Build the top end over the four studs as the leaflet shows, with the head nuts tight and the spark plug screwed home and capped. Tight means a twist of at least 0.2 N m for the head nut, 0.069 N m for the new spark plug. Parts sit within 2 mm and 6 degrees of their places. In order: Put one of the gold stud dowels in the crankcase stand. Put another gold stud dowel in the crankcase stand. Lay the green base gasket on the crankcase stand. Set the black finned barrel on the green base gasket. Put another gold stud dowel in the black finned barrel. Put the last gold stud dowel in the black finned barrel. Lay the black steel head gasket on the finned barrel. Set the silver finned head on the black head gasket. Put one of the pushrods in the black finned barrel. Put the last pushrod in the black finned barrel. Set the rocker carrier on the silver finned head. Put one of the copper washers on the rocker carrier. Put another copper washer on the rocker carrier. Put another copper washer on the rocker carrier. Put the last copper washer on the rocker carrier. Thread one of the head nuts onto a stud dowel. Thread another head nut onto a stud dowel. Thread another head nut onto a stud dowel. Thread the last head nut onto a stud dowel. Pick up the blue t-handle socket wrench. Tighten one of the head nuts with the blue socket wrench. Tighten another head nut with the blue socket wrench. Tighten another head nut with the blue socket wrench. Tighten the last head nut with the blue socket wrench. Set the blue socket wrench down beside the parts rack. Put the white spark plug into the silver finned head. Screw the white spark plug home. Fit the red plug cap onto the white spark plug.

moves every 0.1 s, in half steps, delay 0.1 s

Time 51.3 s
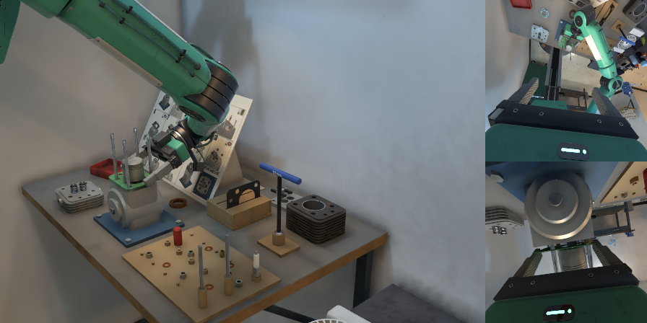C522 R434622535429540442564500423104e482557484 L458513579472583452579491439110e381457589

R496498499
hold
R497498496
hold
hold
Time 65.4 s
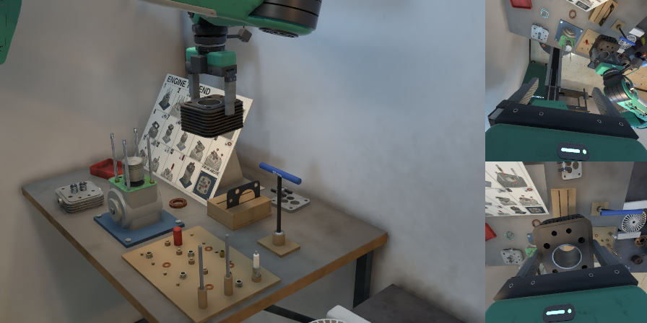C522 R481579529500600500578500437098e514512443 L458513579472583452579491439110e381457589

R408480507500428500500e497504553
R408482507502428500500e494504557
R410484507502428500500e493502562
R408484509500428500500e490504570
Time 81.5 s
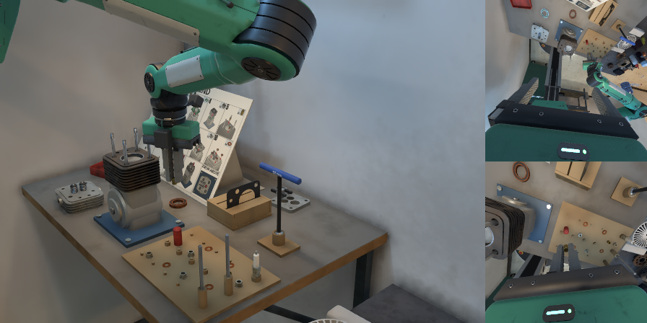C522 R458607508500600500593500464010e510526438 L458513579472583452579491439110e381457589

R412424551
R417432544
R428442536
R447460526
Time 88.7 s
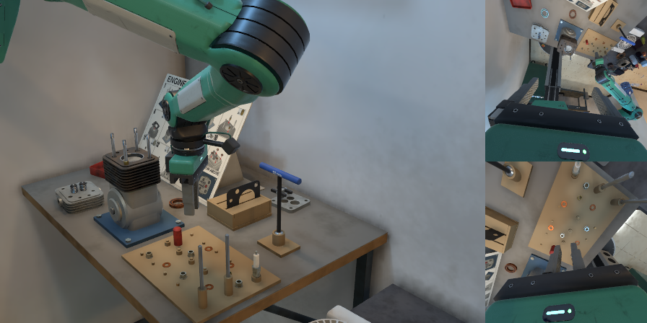C522 R475623487500600500474499404020e504524410 L458513578472583452579491439110e381457589

R557550447500562498500
R550544453500554500500
R539536464500544500500
R527532474500532498500
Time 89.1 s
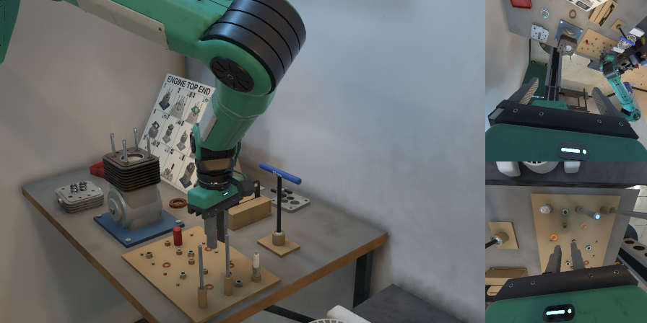C522 R489636474500600500430500429020e502522403 L458513579472583452579491439110e381457589

R512526486500516498500
R503522492500506500500e501510510
R498512498e503504510
hold
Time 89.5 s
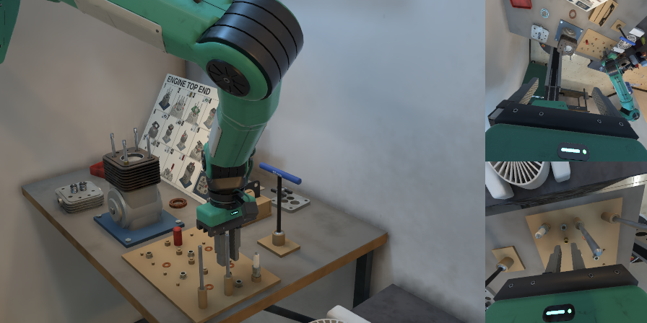C522 R492641471500600500422500437020e502523403 L458513579472583452579491439110e381458589

hold
hold
hold
R497506496
R499514496
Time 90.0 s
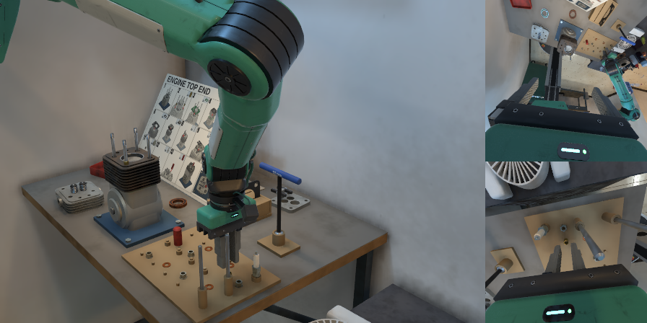C522 R492642471500600500422500437020e502524404 L458513579472583452579491439110e381457589

R499520496
R499522496
R497518496
R498512498
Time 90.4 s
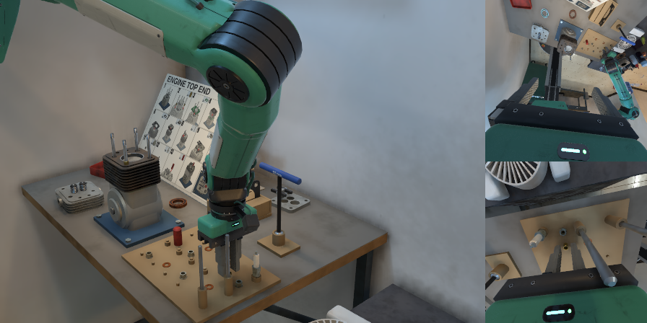C522 R492647470500600500422500437020e501526405 L458513579472583452579491439110e381457589

R498506498
hold
hold
R498498500500500500488
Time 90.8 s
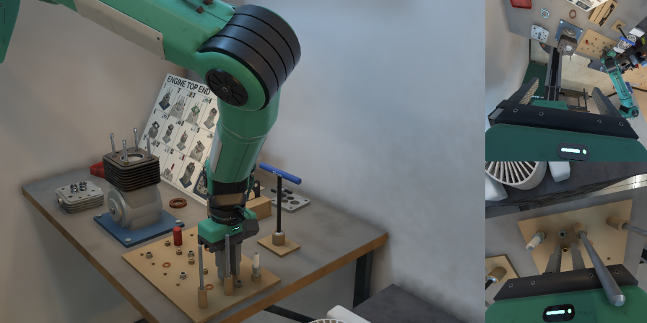C522 R492648470500600500422500437020e501527405 L458513579472583452579491439110e381457589

hold
hold
hold
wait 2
R500484500
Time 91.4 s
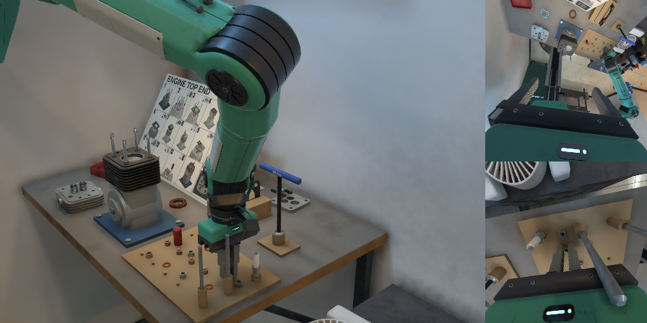C522 R492648470500600500422500437010e501527405 L458513579472583452579491439110e381457589

R500468498
R498444498
R494422503
R482402517
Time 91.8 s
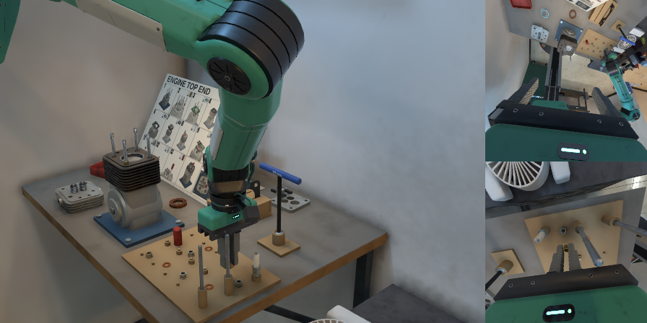C522 R493640470500600500422500437010e502523403 L458513579472583452579491439110e381457589

R467394537
R450406562
R435424582
R428438591
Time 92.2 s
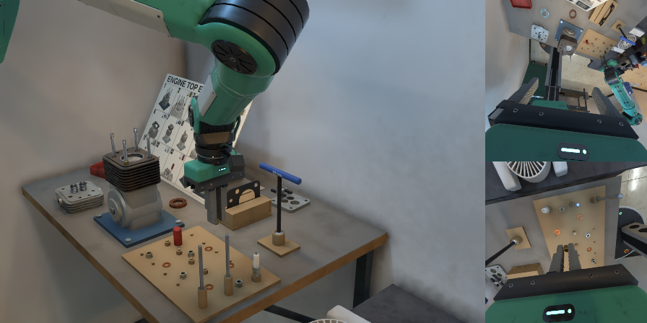C522 R485619480500600500422500437010e503516401 L458513578472583452579491439110e381457589

R428444593e515550575
R426444591
R424440592
R424440592
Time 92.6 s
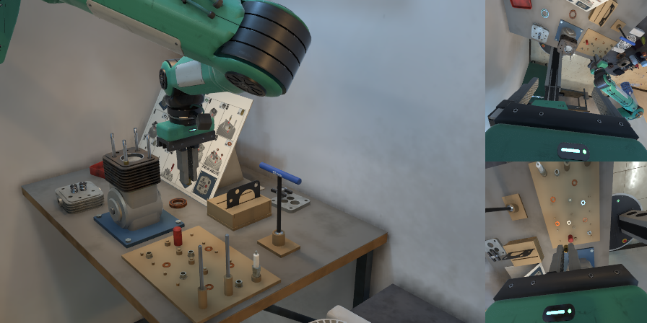C522 R470607500500600500422500437010e506526416 L458513579472583452579491439110e381458589

R424440592
R424440592
R422440592
R424440592e483524636
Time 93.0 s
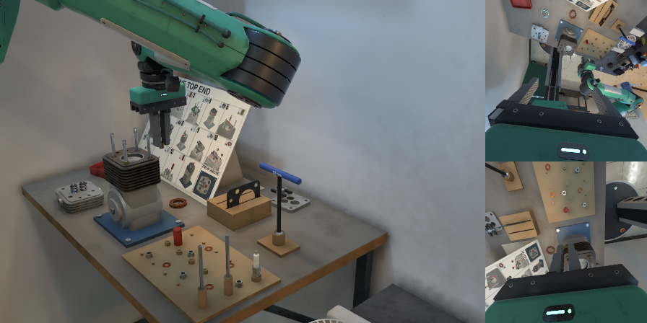C522 R454594520500600500422500437010e505537440 L458513579472583452579491439110e381457589

R427442587
R438456573
R450474558
R467504537
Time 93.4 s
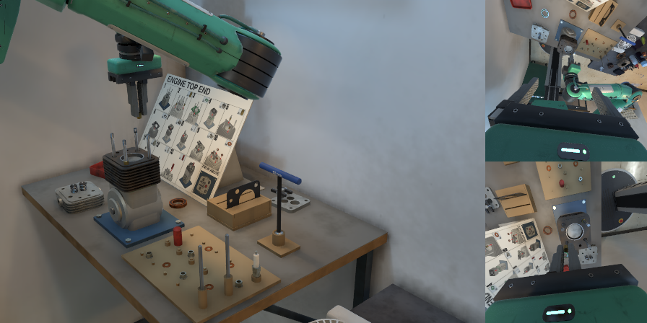C522 R440583538500600500422500437010e501541467 L458513579472583452579491439110e381457589

R481528521
R491536509
R499528504
R498514500502498500500
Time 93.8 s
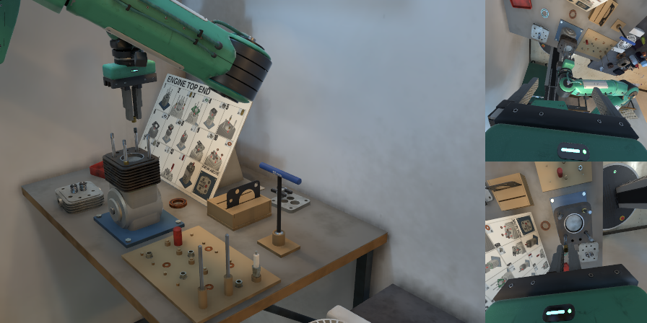C522 R436589542500600500422499437010e497544473 L458513579472583452579491439110e381457589

R498504498
hold
hold
R498498500
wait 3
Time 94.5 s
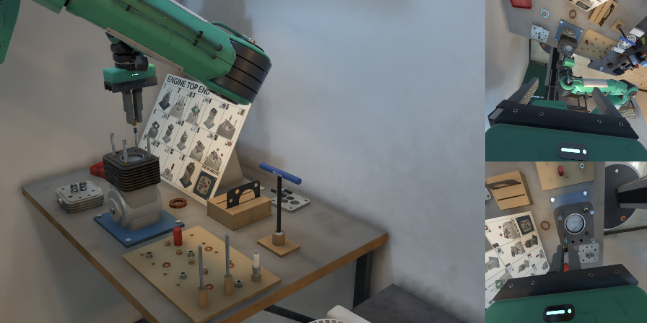C522 R437590542500600500422500437010e497545472 L458513579472583452579491439110e381457589

hold
R498500500
R498502500
R498504500
hold
R498502502
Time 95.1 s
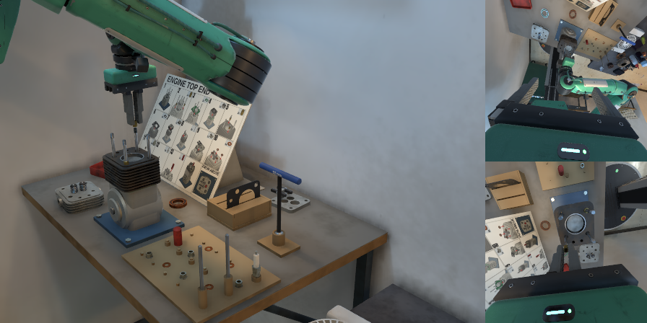C522 R437591543500600500422500437010e496545472 L458513579472583452579491439110e381457589

R498502502
R498502500
R496502501
hold
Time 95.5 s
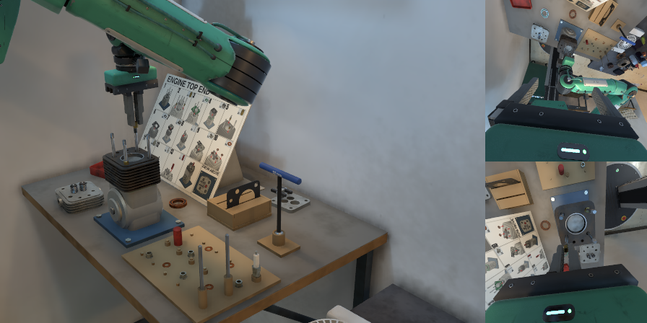C522 R437592543500600500422500437010e496546472 L458513579472583452579491439110e381457589

R496502501
R498504500
R498506498
R498508498
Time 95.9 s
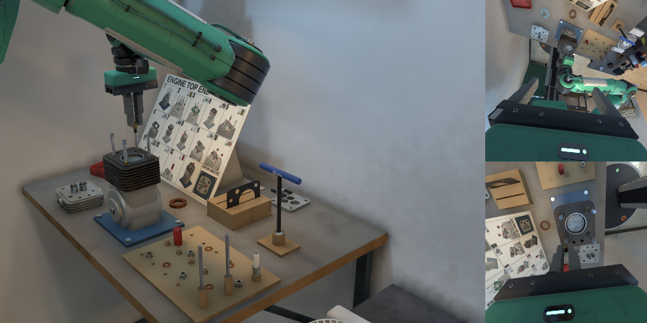C522 R437592543500600500422500437010e496546472 L458513578472583452579491439110e381457589

R498508500
hold
hold
R498510500
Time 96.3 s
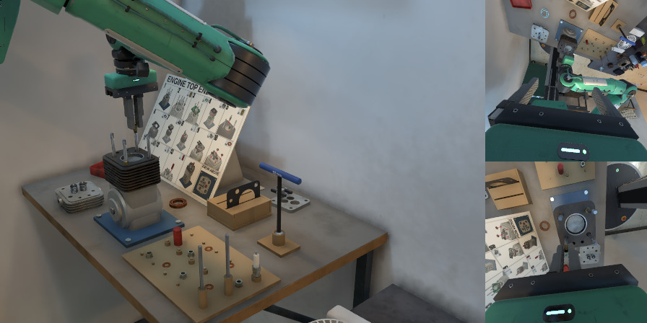C522 R437594543500600500422500437010e496546472 L458513579472583452579491439110e381458589

R496522501
R496540501
R496550501
R496544501
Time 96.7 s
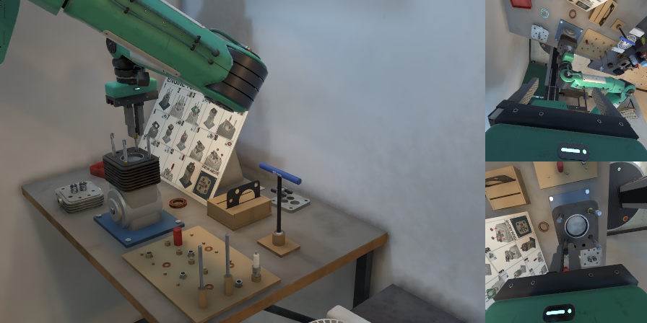C522 R437602543500600500423500437010e494549471 L458513579472583452579491439110e381458589

R496530499
R496520499
R496516499
hold
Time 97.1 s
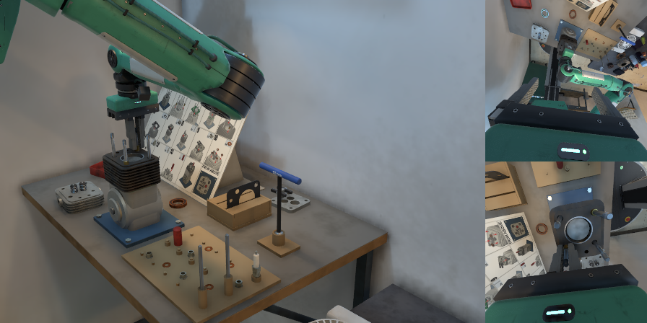C522 R436607543500600500422500437010e494551470 L458513579472583452579491439110e381457589

hold
hold
R496498499500500500508
hold
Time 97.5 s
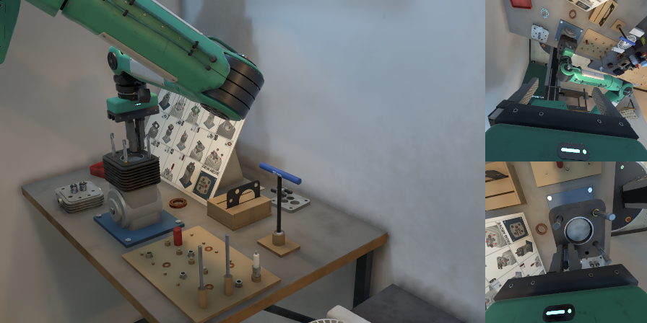C522 R436608543500600500422500437013e493551469 L458513579472583452579491439110e381457589

R498498500
hold
hold
hold
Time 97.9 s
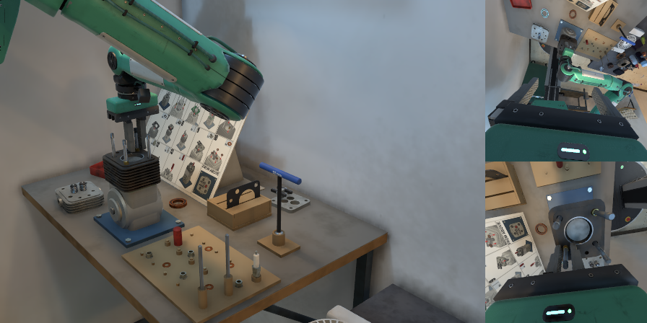C522 R436608543500600500422500437018e493551469 L458513579472583452579491439110e381457589

R498486498
R498468498
R498442500
R498424500500504500500
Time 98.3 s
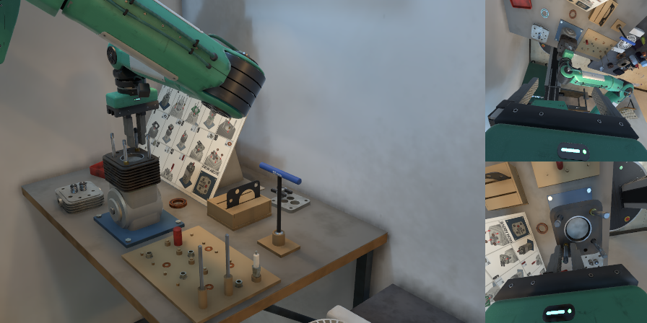C522 R436603543500600500422500437018e494550470 L458513579472583452579491439110e381457589

R506424499500514500500
R516440498500524500500
R528472496500540502500
R540502494501556504500e509502464
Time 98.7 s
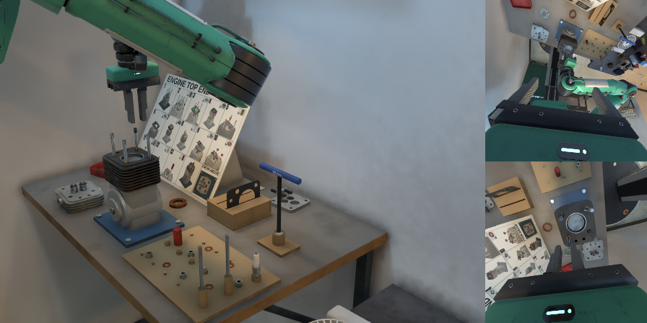C522 R439589543499600501415500448018e496546471 L458513579472583452579491439110e381457589

R546520494501566504500
R550528493503570504500
R550530493503572504500
R552528495503572504500
